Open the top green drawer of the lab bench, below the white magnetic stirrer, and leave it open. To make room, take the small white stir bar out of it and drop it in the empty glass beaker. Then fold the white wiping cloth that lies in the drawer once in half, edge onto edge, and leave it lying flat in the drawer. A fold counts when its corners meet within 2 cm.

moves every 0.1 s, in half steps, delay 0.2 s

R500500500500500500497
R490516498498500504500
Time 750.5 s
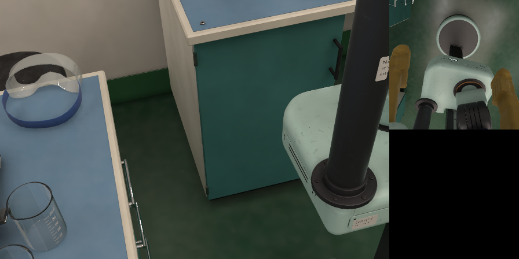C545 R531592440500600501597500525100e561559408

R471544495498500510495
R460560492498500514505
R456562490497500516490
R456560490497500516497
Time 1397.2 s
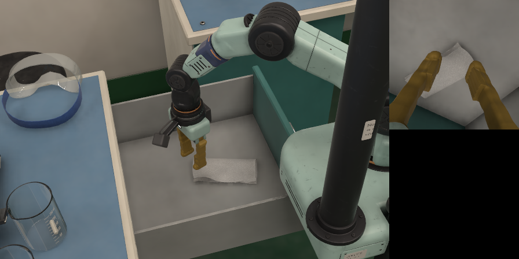C545 R485699431500600497445502583033e523611415

R507524528500528500494
R505526527500524500500
R503530526500520500495
R502534523500516500500
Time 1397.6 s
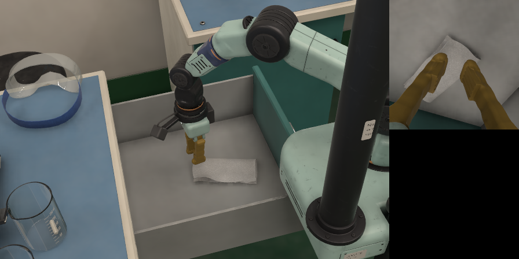C545 R486704436499600497464503593019e523614419

R501532521500514500500
R500520513
hold
R500500500500500500500
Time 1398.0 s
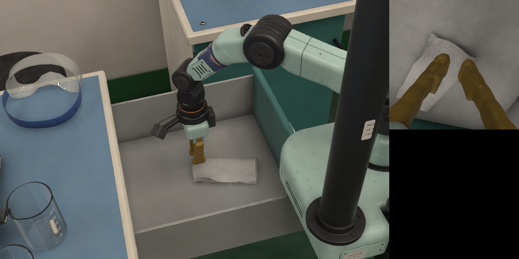C545 R486710441499600496474503597014e522621423

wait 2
R501506503
R501514503
R503518504503500499500
R503516504
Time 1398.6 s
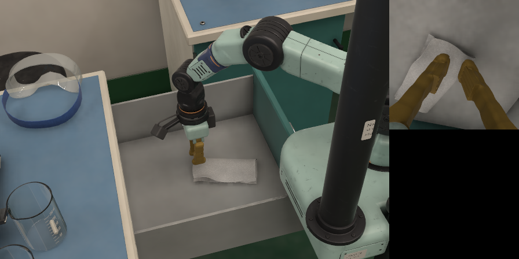C545 R486711441499600496475503597014e522622423

R502516501
R501516498
R501510498
R500504500
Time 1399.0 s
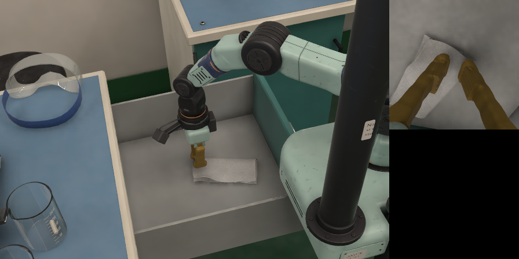C545 R487715442500600497475503597014e522625424

hold
hold
hold
R501500503
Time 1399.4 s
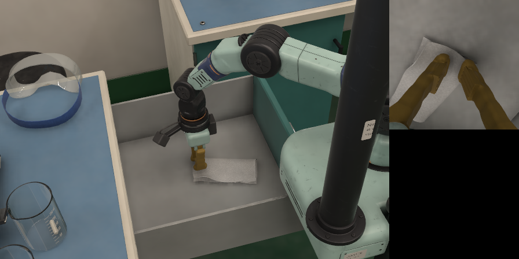C545 R487716442500600497475502597014e521626424

R503500504499502502500
R503500504
R501502503500500500500
hold
R498504499
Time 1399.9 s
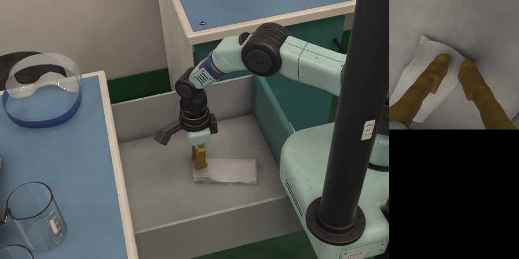C545 R487716442499600497476503597014e522625424

hold
R500504500
R502504501
R502504501
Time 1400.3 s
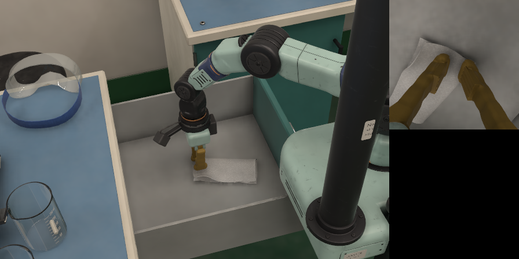C545 R487717442500600497475503597014e521626424

R502504501
hold
R500502500
R500504500
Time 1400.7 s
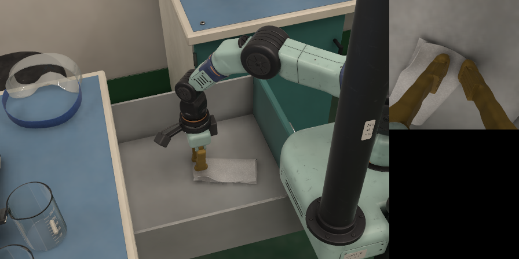C545 R487718442500600497475503597014e521627424

R500504500
R500504500
R500500500
hold
hold
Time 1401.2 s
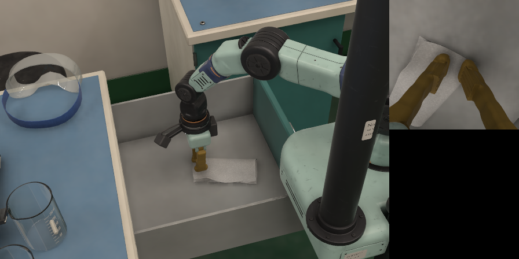C545 R487718442499600497475502597014e521628424

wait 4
R500502500
R501502498500500500507
R502502496
R501502494500500500513
R502502492
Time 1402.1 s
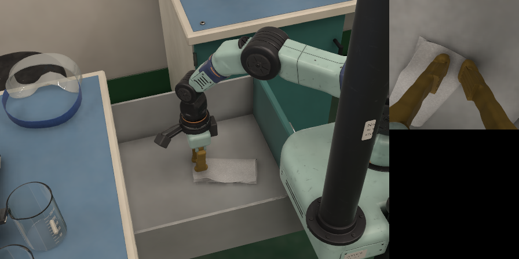C545 R487718442499600497475502597014e521627424

R503504493500500500507
R503504493
R503504493500500500508
R504504491
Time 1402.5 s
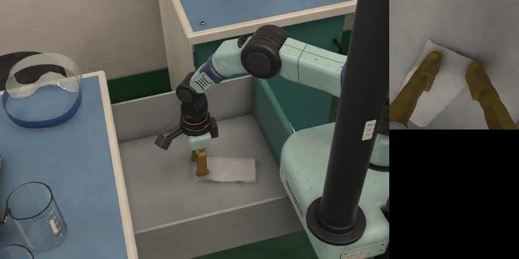C545 R487718441499600498475502597033e521626423

R502504492501500498506
R502504492501500498500
R503504495
R503504495500500500500
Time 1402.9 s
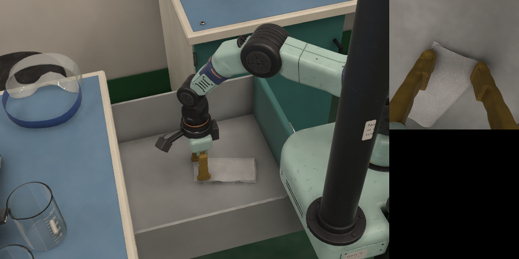C545 R488718439499600499475501597046e521625422

hold
hold
R502502501
hold
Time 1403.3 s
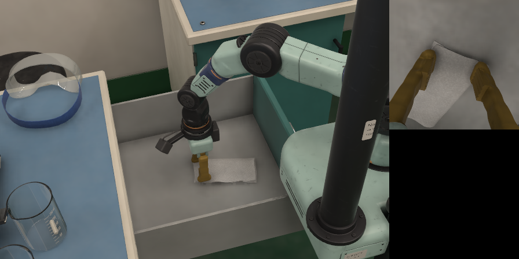C545 R488718439499600499475501597046e521624422

hold
R501496498
R503488499
R500478500
R500470500500500500514
R503462499
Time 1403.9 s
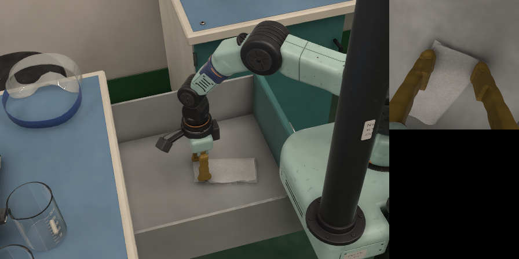C545 R488716438499600499475501597046e521623422

R508456497500500500527
R510452498
R511450496500500500522
R509452495
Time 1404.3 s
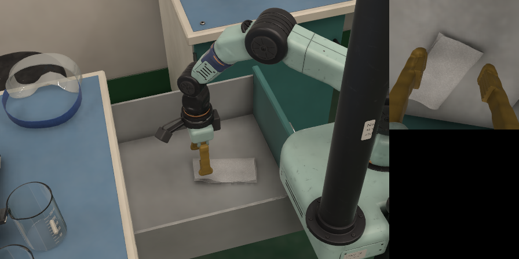C545 R489708438499600499475500597073e523616421

R509454495501500498514
R511456496
R511460496
R505474498
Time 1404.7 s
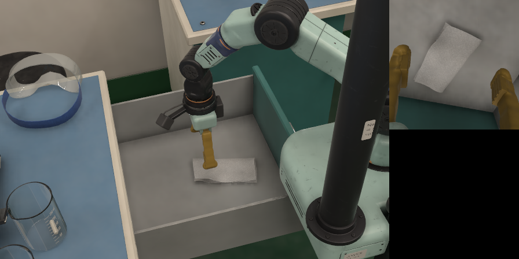C545 R491698437499600500475500597100e526608419

hold
hold
hold
hold
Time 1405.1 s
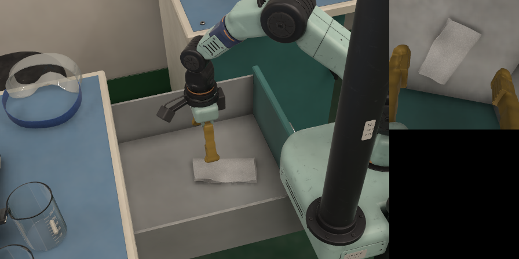C545 R492693437499600500475500597100e529604418

R502480492
R501462483
R497452479
R495452478
R493454477
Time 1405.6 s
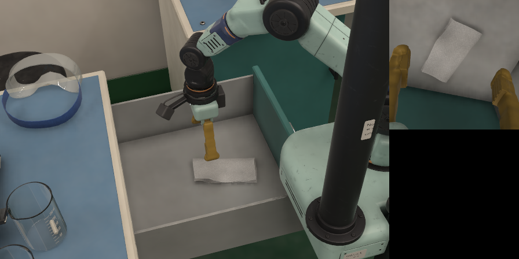C545 R492689435499600500475500597100e530602417

R492456470
R491458463
R492462456
R490464451
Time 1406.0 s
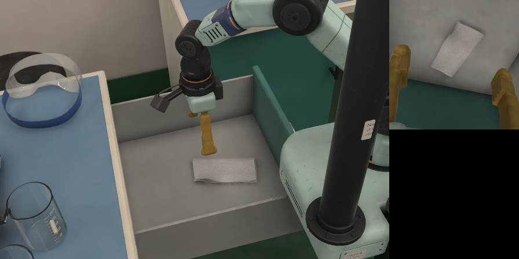C545 R490679430499600500475500597100e532597413

R488464446
R489464444
R488464446
R487464447497500501500
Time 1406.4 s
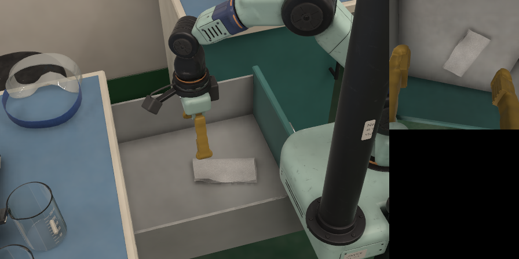C545 R488671420499600500475499597100e534594407

R487468452
R492480470
hold
hold
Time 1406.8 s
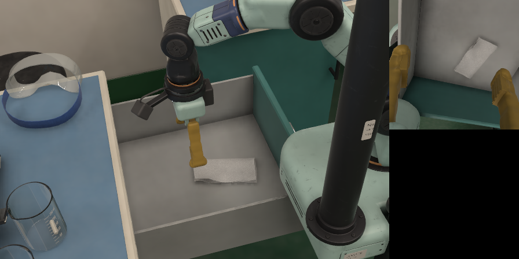C545 R486664409499600500475500597100e535593402

hold
hold
hold
hold
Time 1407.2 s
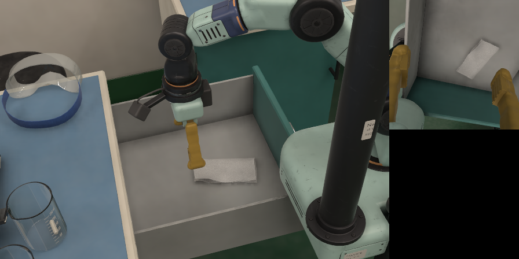C545 R485663407499600499475500597100e535593402

hold
hold
hold
hold
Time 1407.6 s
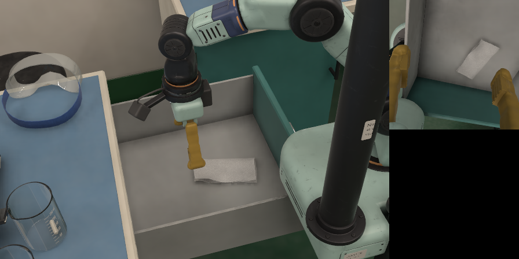C545 R485663407499600499475500597100e535593402

hold
hold
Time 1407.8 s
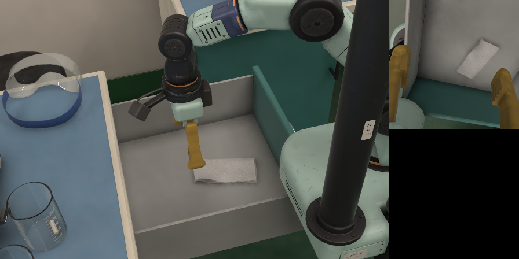C545 R485663407499600499475500597100e535593402

hold
hold
hold
hold
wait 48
done
